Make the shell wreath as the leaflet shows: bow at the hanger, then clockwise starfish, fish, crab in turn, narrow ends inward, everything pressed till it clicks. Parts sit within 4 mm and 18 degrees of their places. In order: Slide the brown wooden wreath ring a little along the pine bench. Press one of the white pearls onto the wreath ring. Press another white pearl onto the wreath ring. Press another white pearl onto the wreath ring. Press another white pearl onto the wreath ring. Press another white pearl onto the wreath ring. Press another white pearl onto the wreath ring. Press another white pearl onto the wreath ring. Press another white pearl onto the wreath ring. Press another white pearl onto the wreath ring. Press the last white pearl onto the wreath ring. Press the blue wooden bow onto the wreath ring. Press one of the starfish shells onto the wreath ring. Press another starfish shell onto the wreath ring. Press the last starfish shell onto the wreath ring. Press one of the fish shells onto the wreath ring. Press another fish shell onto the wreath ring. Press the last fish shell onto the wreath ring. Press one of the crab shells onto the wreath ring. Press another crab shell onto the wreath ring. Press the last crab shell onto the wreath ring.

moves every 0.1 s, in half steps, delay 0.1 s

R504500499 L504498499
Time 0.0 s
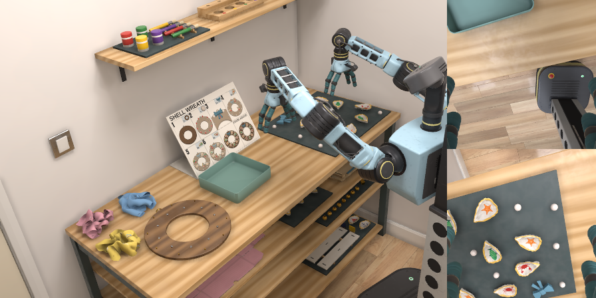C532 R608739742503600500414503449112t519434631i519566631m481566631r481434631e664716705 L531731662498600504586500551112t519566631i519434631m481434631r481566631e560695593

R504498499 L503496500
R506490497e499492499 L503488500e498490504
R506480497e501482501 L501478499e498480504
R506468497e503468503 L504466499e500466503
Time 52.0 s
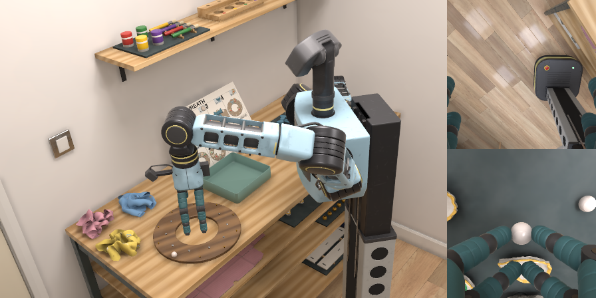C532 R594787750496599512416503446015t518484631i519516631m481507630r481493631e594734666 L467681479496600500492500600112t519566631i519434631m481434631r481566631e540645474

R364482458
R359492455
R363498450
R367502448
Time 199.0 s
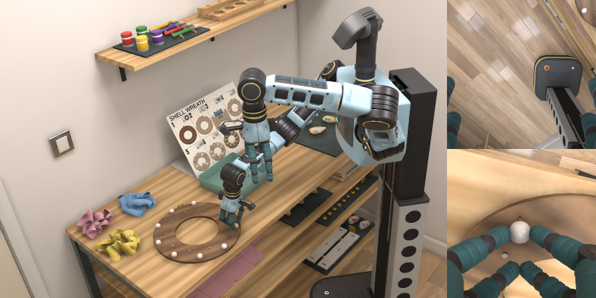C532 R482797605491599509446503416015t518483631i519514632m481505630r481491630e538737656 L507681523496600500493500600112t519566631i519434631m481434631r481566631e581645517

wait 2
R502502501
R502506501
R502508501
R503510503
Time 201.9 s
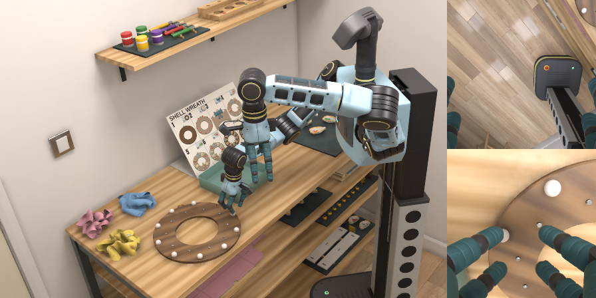C532 R485786622492599510431501427030t518477631i519523631m481522631r481478630e540744672 L507681523496600500493500600112t519566631i519434631m481434631r481566631e581645517

R528494641501540498500r500499501
R531498640501540498500
R534500640503540500500
R535500641503540500500
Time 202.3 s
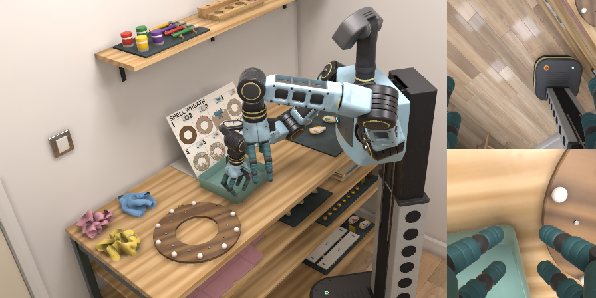C532 R490785645494599511416501445030t518477631i519523631m481523631r481477631e547749689 L507681523496600500493500600112t519566631i519434631m481434631r481566631e581645517

R538500641501542498500
R539500639501542498500e554502587
R541500638501542498500
R541500638503540497500e555484588
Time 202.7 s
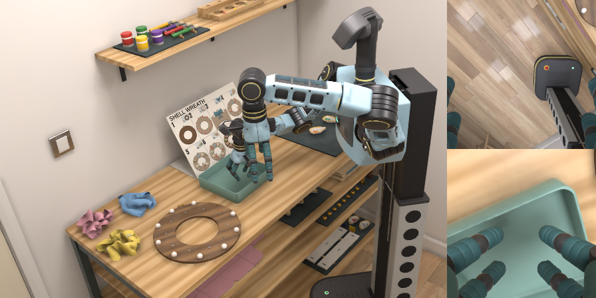C532 R496785668497599512406501467030t518477631i519523631m481523631r481477631e557751704 L507681523496600500493500600112t519566631i519434631m481434631r481566631e581645517

R545500636501540498500e555466601
R550500633503540500500e555442616
R556500632503540500500e561432613
R558498629501540498500e569434596
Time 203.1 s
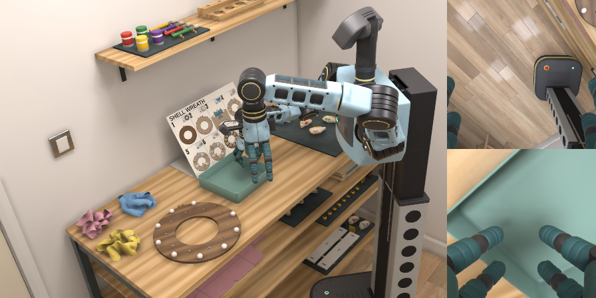C532 R504786690500599513401501489030t518477631i519523631m481523631r481477631e567743722 L507681523496600500493500600112t519566631i519434631m481434631r481566631e581645517

R559496627500540497500e577440577
R562496624500540500500e581444562
R564496621501540498500e584450549
R567496621501538498500e585460535
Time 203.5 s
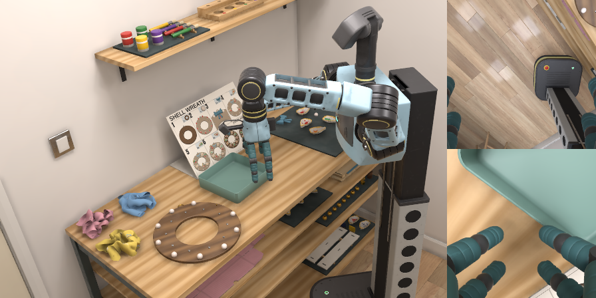C532 R513785711503599512401502513030t518477631i519523631m481523631r481477631e581733734 L507681523496600500493500600112t519566631i519434631m481434631r481566631e581645517

R569496619501538498500
R571498619503540500500
R575500617503540500500
R581502616503540497500
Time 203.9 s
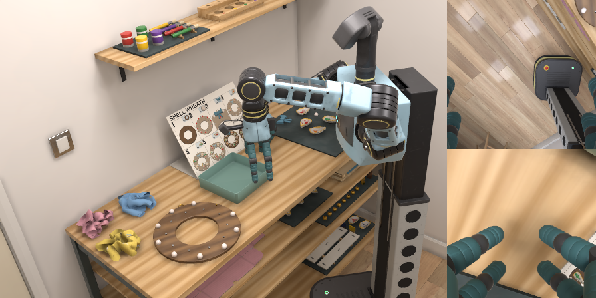C532 R523785728505599511405502532030t518477631i519523631m481523631r481477631e593730736 L507681523496600500493500600112t519566631i519434631m481434631r481566631e581645517

R585502614503540497500
R588502614503540497500
R591504614503540500500
R592504612501540498500
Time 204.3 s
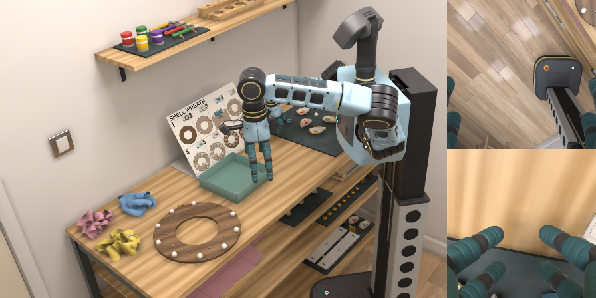C532 R536785747508599509415502553030t518477631i519523631m481523631r481477631e606731733 L507681523496600500493500600112t519566631i519434631m481434631r481566631e581645517

R595504612501540498500
R593502611503540497500
R594504606503540497500
R591506601503540497500
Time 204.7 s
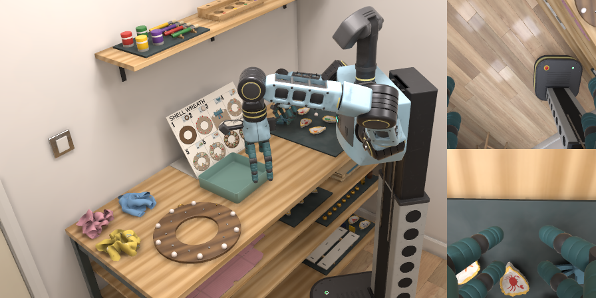C532 R550785766510599507430502571030t518477631i519523631m481523631r481477631e613732730 L507681523496600500493500600112t519566631i519434631m481434631r481566631e581645517

R580512582501536498500
R564516561501530498500
R541514535
hold
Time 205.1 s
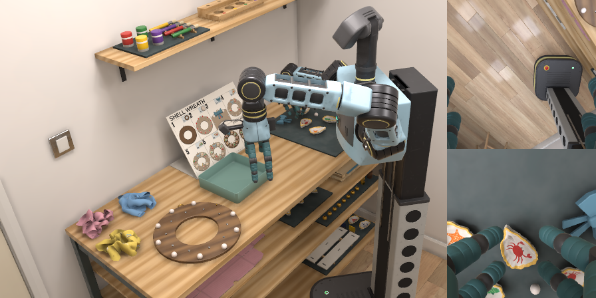C532 R562787780512599504446503584030t518477631i519523631m481523631r481477631e615732730 L507681523496600500493500600112t519566631i519434631m481434631r481566631e581645517

hold
R504502498
hold
hold
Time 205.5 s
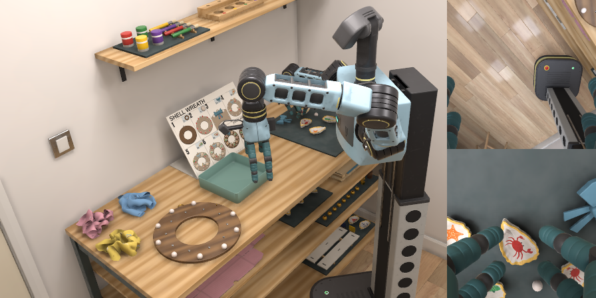C532 R563788781512599505447502585030t518477631i519523631m481523631r481477631e615732729 L507681523496600500493500600112t519566631i519434631m481434631r481566631e581645517

hold
hold
R503500497
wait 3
R501498498 B499499500
B494494500
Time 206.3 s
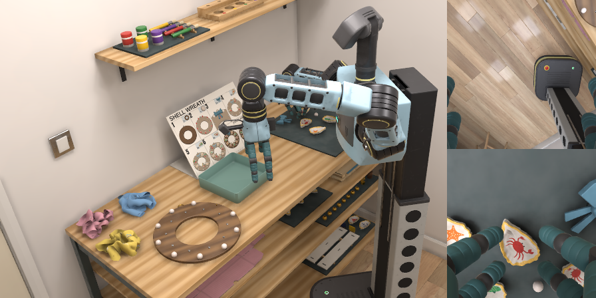C532 R564788781512599505447502585030t518477631i519523631m481523631r481477631e615732729 L507681523496600500493500600112t519566631i519434631m481434631r481566631e581645517

B483485500
B471475500
B462468499
B457463499
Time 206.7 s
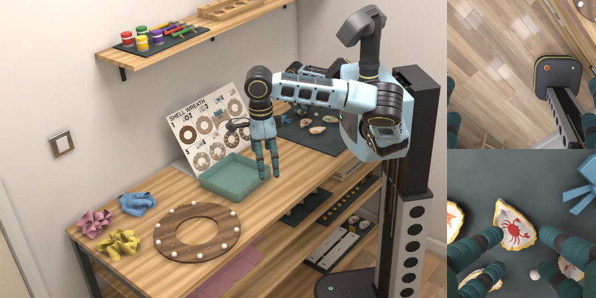C532 R573788790513599505447502585030t518477631i519523631m481523631r481477631e625732739 L516682532496600500493499600112t519566631i519434631m481434631r481566631e591645527

B456462499
B460465500
B468471499
B478480499
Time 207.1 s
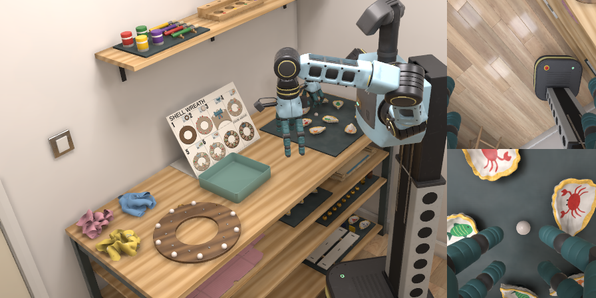C532 R590788807512599504447503585030t518477631i519523631m481523631r481477631e640732755 L533680551495600499493500600112t519566631i519434631m481434631r481566631e605645543

B489491500
hold
hold
hold
